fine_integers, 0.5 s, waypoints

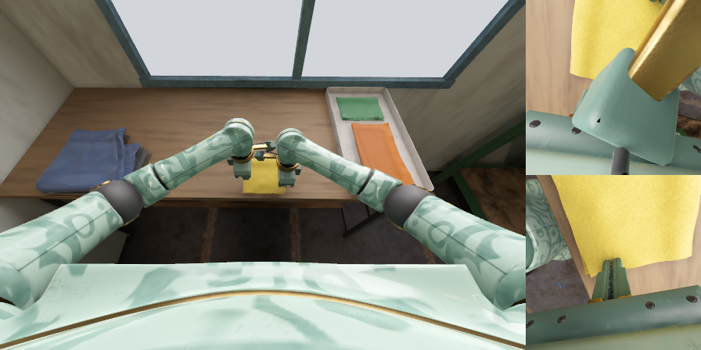R 439 -69 797, 1 2 -100, 100 0 1, 3. L 462 58 836, 14 -2 -99, -99 0 -14, 40. Base. Head 0 60. Camera 116 0 1408, 50 0 -87, 0 -100 0
43883,-6906,79650,-22168,-22079,-312,328,46206,5789,83625,-21560,21568,-1716,3956,0,0,0,15,10480

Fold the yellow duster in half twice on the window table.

45345,-6110,81847,-22490,-22401,-933,4590,46229,5796,83633,-21580,21574,-1691,3956,-3,-1,-1,15,10474
